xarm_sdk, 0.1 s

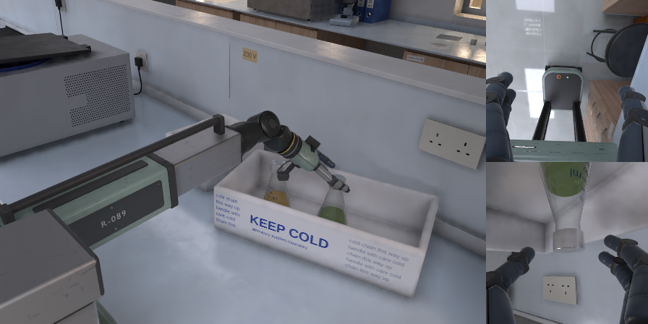R -26 -912 167, -40 -68 -62, 86 -50 0, 83, tips 0 -50 146, 12 53 147, -12 49 147. L 557 -25 304, 1 0 -100, 0 -100 0, 126, tips 0 75 145, 12 -74 147, -12 -74 147. Camera -532 -91 718, 62 -62 -48, -69 -72 2
right.set_servo_cartesian([-25.9, -911.5, 167.2, -180.0, 52.0, 59.8])
right.set_gripper_position(562)
right.move_thumb(0.0, -49.6, 145.7)
right.move_index(11.5, 53.3, 146.5)
right.move_middle(-11.5, 48.5, 147.2)
left.set_servo_cartesian([557.2, -24.8, 304.4, -180.0, -0.4, 0.0])
left.set_gripper_position(850)
left.move_thumb(0.0, 75.2, 145.4)
left.move_index(11.5, -74.1, 146.5)
left.move_middle(-11.5, -74.1, 146.5)

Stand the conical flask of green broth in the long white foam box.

right.set_servo_cartesian([-24.2, -907.0, 218.4, -179.9, 52.0, 59.9])
right.set_gripper_position(609)
right.move_thumb(0.0, -54.0, 145.4)
right.move_index(11.5, 53.4, 146.9)
right.move_middle(-11.5, 53.3, 146.8)
left.set_servo_cartesian([557.2, -24.7, 304.4, -180.0, -0.4, 0.0])
